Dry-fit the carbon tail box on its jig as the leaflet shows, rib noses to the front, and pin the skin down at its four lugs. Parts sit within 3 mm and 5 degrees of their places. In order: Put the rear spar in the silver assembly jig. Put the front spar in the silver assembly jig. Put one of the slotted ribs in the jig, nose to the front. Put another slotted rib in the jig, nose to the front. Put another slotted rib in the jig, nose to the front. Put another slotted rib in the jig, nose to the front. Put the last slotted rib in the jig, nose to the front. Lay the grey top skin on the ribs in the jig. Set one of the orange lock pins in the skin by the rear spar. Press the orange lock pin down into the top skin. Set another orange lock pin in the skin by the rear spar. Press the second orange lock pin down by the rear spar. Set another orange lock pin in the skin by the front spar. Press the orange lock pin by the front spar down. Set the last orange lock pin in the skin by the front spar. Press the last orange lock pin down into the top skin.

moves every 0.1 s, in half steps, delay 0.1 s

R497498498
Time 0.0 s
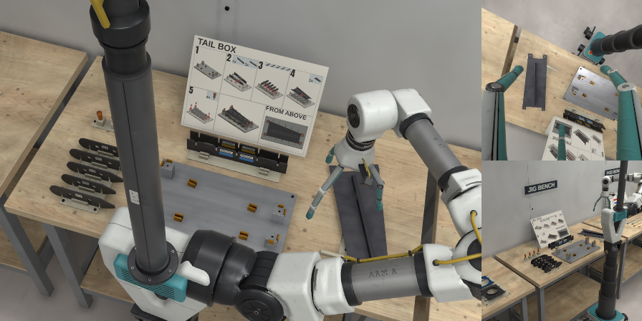C554 R574771430500600500406500535175t500404700i583548700m417548700e607691348

B499504501
B496514504
B492528507
B489541510
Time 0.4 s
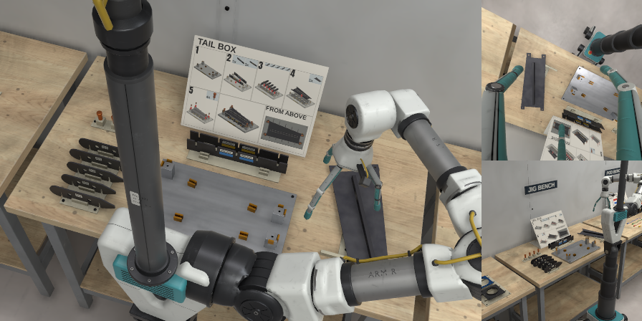C554 R567772431499600500406499534175t500404700i583548700m417548700e601690350

B486551512
B485557513
B484557514
B485553513
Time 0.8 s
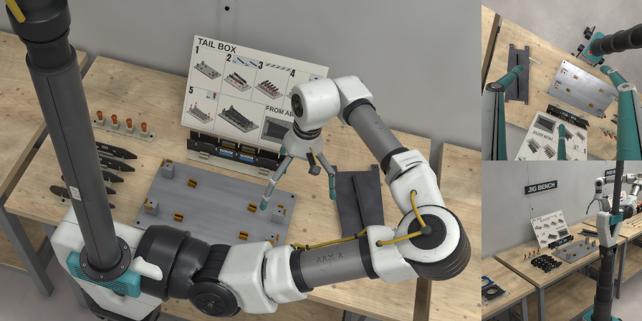C554 R535771438501600500405501530175t500404700i583548700m417548700e576688359

B487546512
B489537510
B492525507
B497511503
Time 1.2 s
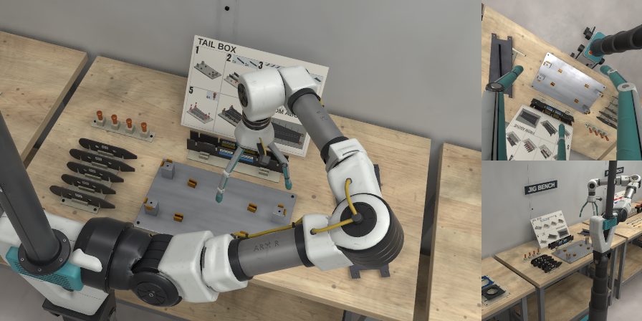C554 R519771441500600500404500527175t500404700i583548700m417548700e561692360

hold
hold
hold
hold
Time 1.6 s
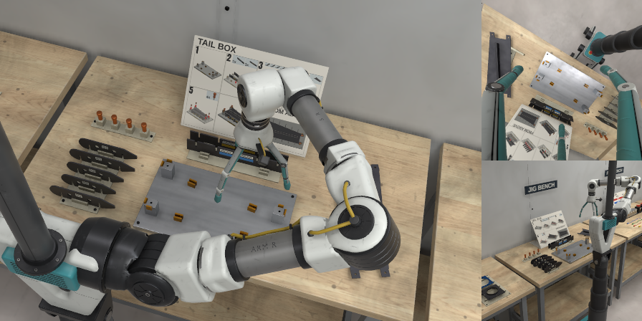C554 R522771440499600500404499527175t500404700i583548700m417548700e561692360

hold
hold
hold
hold
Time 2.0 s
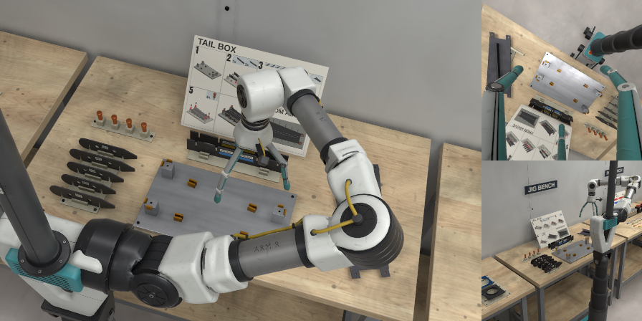C554 R520771441500600500404500527175t500404700i583548700m417548700e559691362

hold
hold
B500500500
hold
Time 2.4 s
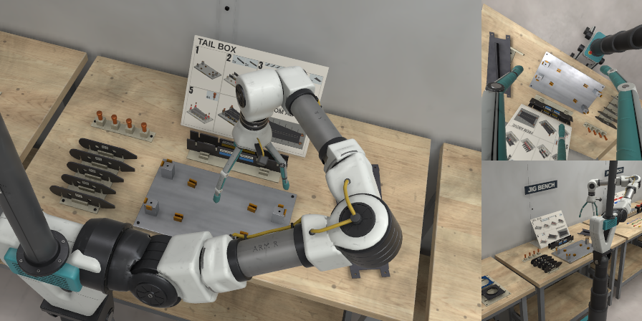C554 R520771440500600500404500527175t500404700i583548700m417548700e560691361

R499498497500496500500
R504498498502494501500
R512498495502490501500e508516482
R519500495502486501500e508516474
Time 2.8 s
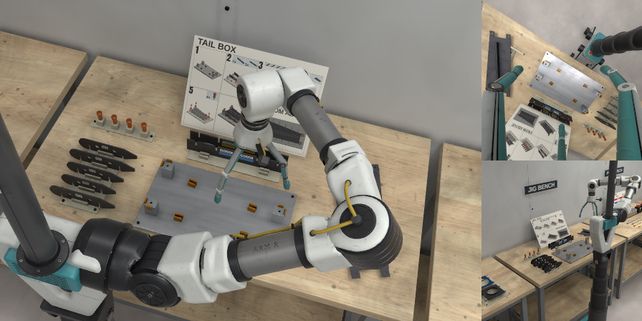C554 R521771440499600500403499525175t500404700i583548700m417548700e560692360

R522500494503482502500e507518472
R525502493504478500500e510522467
R530504492506474501500e512528463
R534506489506468501500e513534461
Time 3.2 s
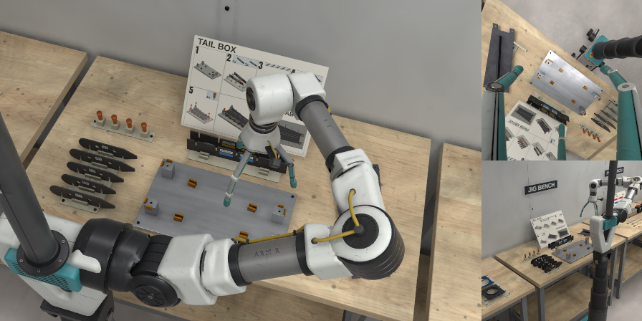C554 R525772440498600502401498514175t500404700i583548700m417548700e561694356

R537508489505464503500e514538460
R538510490505460503500e515540458
R540512491507458504500e515544458
R540516491510454503500e516552456
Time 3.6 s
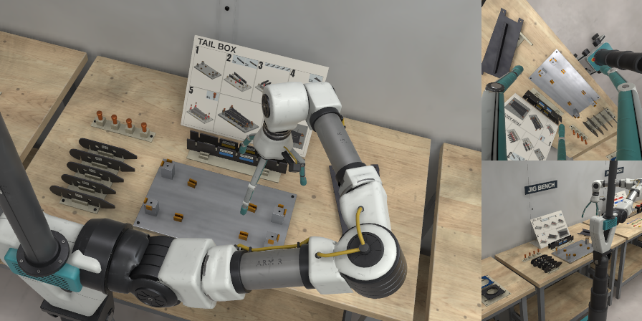C554 R532773438495600505400496493175t500404700i583548700m417548700e563699350

R538520490510448503500e518558457
R537526489511444504500e517564459
R534530489512440503500e517568463
R529536494512434503500e518574469
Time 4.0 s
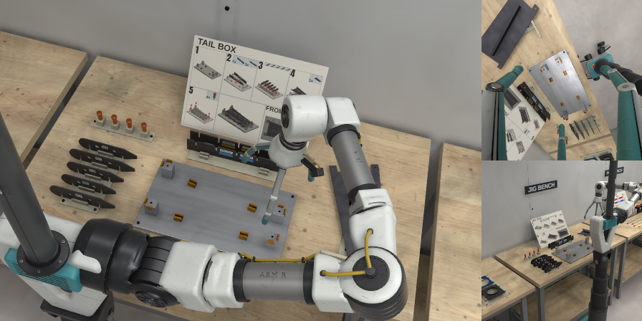C554 R538777437490599509407494464175t500404700i583548700m417548700e565707344

R525540496515430502500e516576477
R520544502515426502500e516578479
R513546505517422503500e515578486
R506550510518418501500e515580495
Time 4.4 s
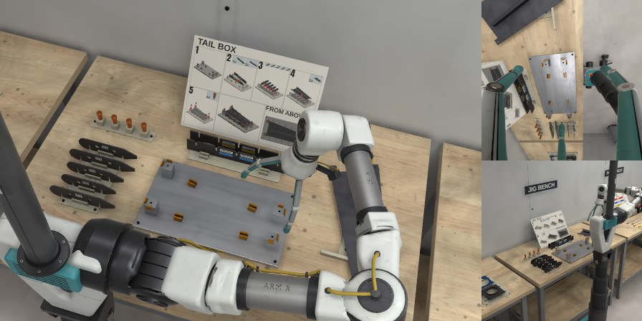C554 R542784437484598512429498430175t500404700i583548700m417548700e567719340

R498552515521414500500e512576503
R492554521522410499500e512574511
R485552526522406499500e511568520
R478554531524402498500e512562528
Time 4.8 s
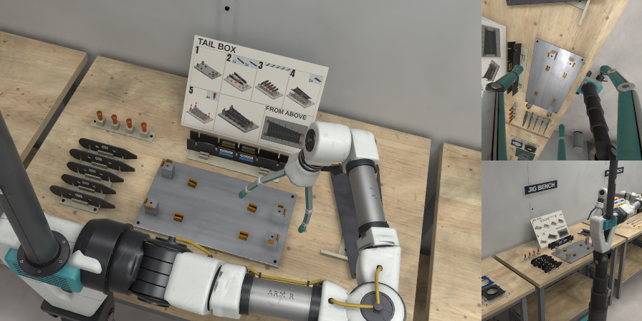C554 R541793440477596514469507405175t500404700i583548700m417548700e570733342

R471552534525400496500e510562531
R466552538526398494500
R460548542527396493500e508558546
R456548544528394491500e507534552
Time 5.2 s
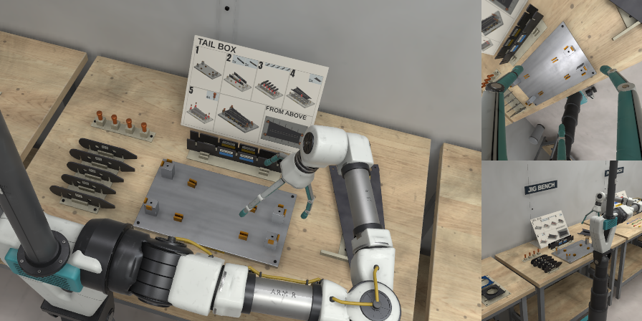C554 R537802445472595513524520405175t500404700i583548700m417548700e571745349

R454542547528392491500e506520554
R450540547529388489500e503520562
R449536549529390489500e502516564
R450532547529392486500e499514569
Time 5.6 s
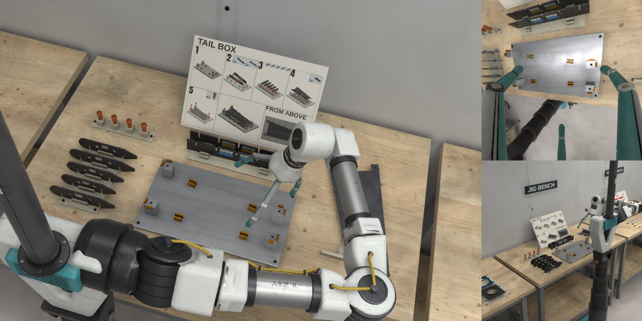C554 R529809454470595510577531445175t500404700i583548700m417548700e572749360

R453528545527394485500e499508566
R454524543525396484500e497502570
R460520542523398483500e495496569
R464516539521402484500e494490566
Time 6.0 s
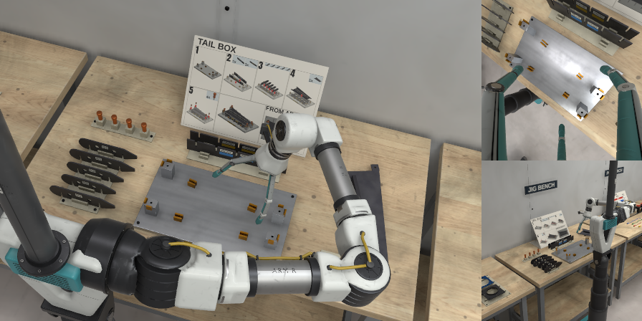C554 R522814461473596506596527500175t500404700i583548700m417548700e572750372

R467514537519404483500e493484565
R471510534517408482500e491480564
R475508532515412481500e491476555
R481504528513418482500e490474554
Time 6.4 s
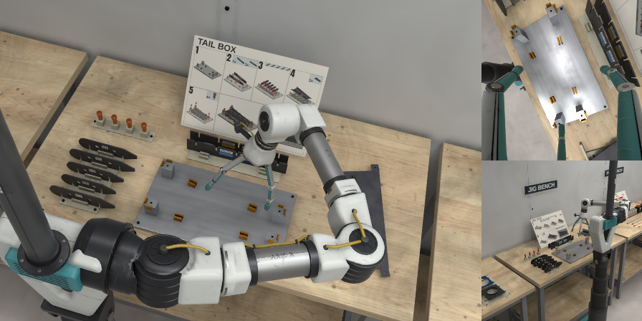C554 R519816466479598503588517544175t500404700i583548700m417548700e570747383

R485502526510422483500e490470550
R490502525508428482500e489470547
R494500522507432483500e489470542
R498498520505438484500e490474533
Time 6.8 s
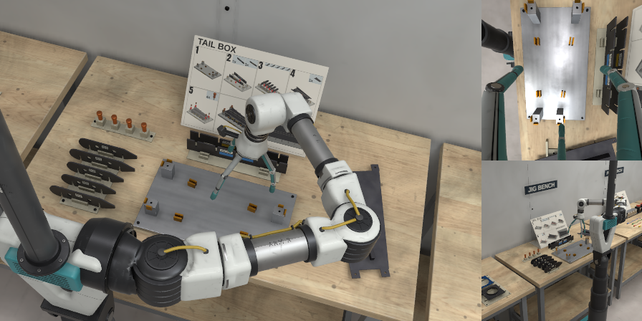C554 R518817470488599501564507576175t500404700i583548700m417548700e569742391

R499496518504446486500e491472532
R501494514504452486500e493476524
R500496512503458488500
R501496510502466489500
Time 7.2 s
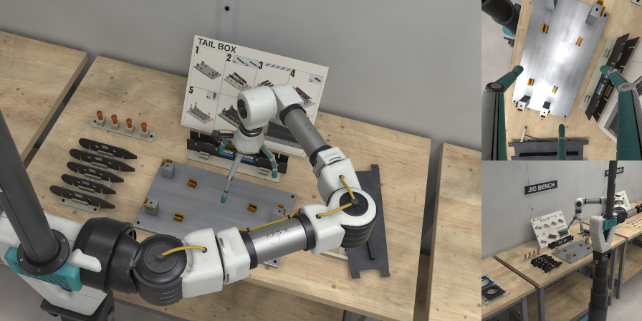C554 R519817473495600500540502591175t500404700i583548700m417548700e567738396

R500494507501472491500
R499496506500478493500e494482510
R500496504
R499496502500492496500
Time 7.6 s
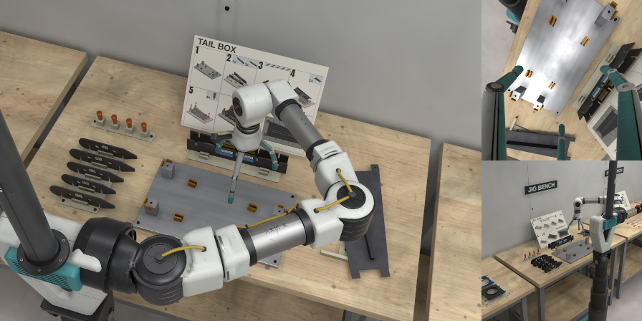C554 R520816474499600500528500596175t500404700i583548700m417548700e566736398

hold
hold
hold
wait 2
R495496497
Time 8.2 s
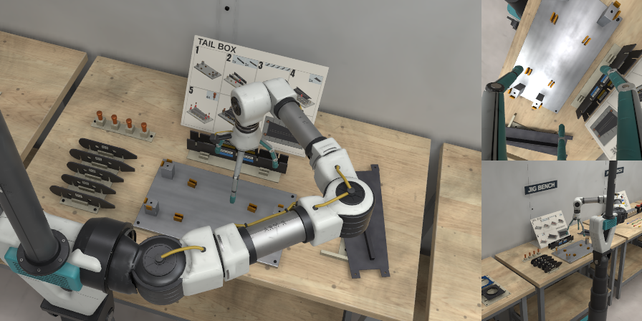C554 R520816474500600500526500597175t500404700i583548700m417548700e566735399

hold
hold
R495496497
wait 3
R497504517t500505500i495497500m505497500
R496512535t500511500i491495500m509495500
R496524563t500512500i490494500m510494500
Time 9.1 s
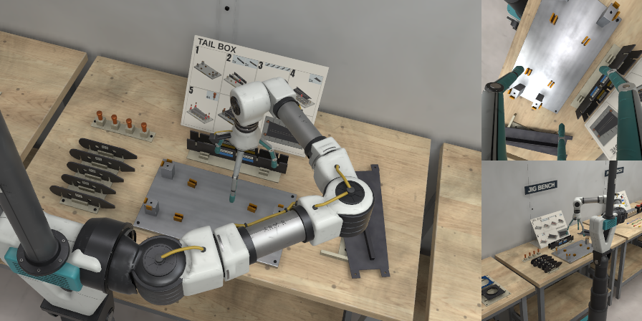C554 R520817476500600500526500597167t500410700i577545700m423545700e565736401

R496532579t500511500i491495500m509495500
R496532579t500511500i490495500m510495500
R496526567t500511500i491495500m509495500
R497518549t500511500i491494500m509494500
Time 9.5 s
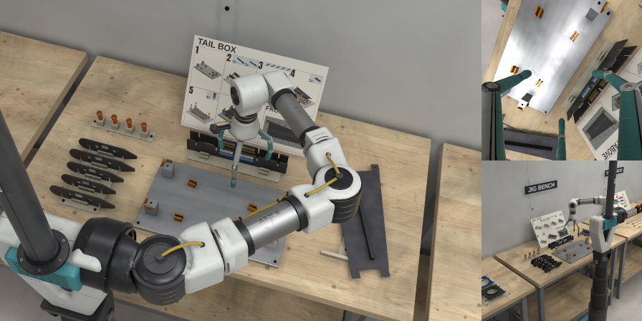C554 R520822489500600499526501596133t500428700i563537700m437537700e561738410

R496512535t500511500i491494500m509494500
R497510526t500511500i490494500m510494500
R496508523t500511500i490495500m510495500
R498508524t500511500i490495500m510495500
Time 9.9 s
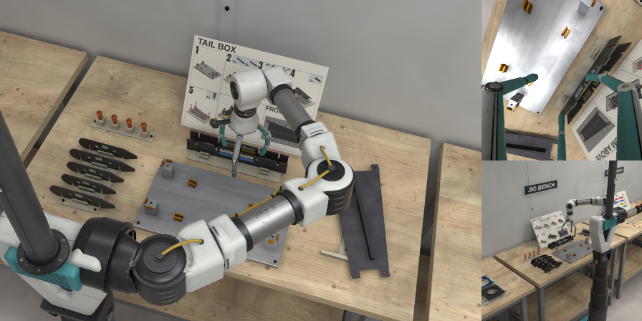C554 R520824493500600500526500596108t500441700i552530700m448530700e558739414

R498508524t500511500i490494500m510494500
R498508524t500512500i490494500m510494500
R497508521t500512500i490494500m510494500
R497508521t500512500i490494500m510494500
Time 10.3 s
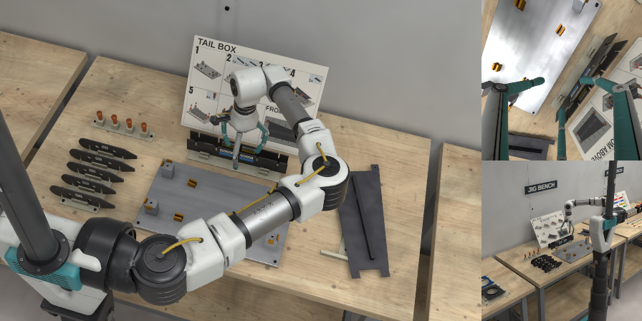C554 R520826498500600500526500597077t500456700i540523700m460523700e556740417

R497508521t500512500i489494500m511494500
R496508523t500512500i489494500m511494500
R497508521t500513500i489494500m511494500
R497508521t500511500i489494500m511494500
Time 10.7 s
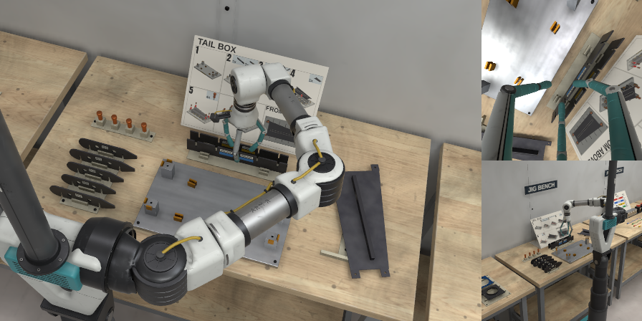C554 R520828502500600500526500596041t500475700i524514700m476514700e554741420

R497508521t500506500i495497500m505497500e487502518
R497510521t500503500i495497500m505497500
R497510521t500505498i494496498m506496498
R497510521t500501500i498499500m502499500
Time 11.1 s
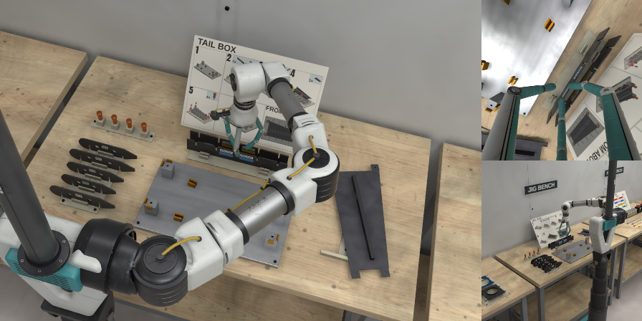C554 R520830505500600500526500596027t500481699i517510699m483510699e552742423

R497510521t500499500
R498514520
R497514517
R497516517
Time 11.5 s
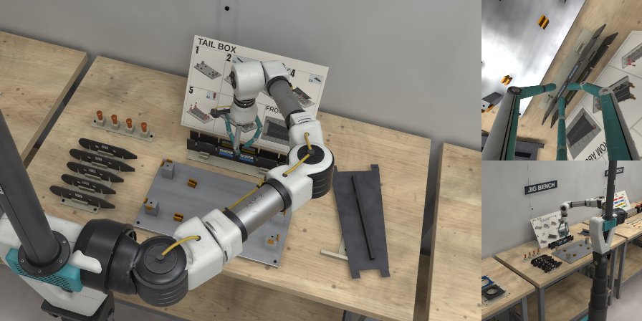C554 R520832508500600500526500596028t500480699i517510700m483510700e550743426

R495516516
R496518514
R497518512
R498520508
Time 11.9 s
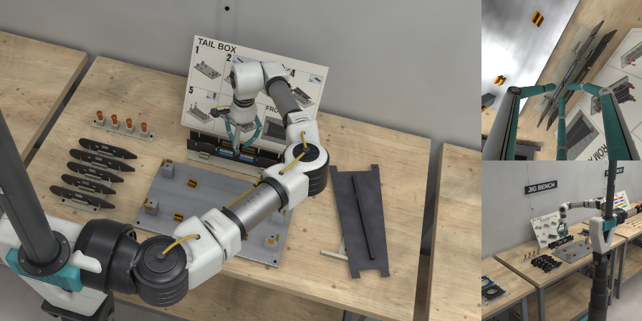C554 R520835511500600500526500597028t500480699i517510700m483510700e548745428

R499520506
R498516503
R497508501
hold
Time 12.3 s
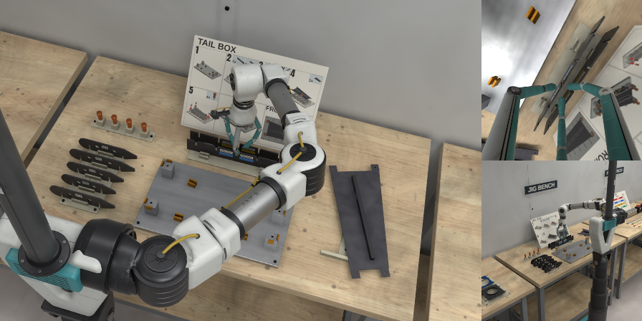C554 R520838512500600500526500596028t500480699i517510700m483510700e547746429

hold
hold
R497512498
R498526496
R497538494
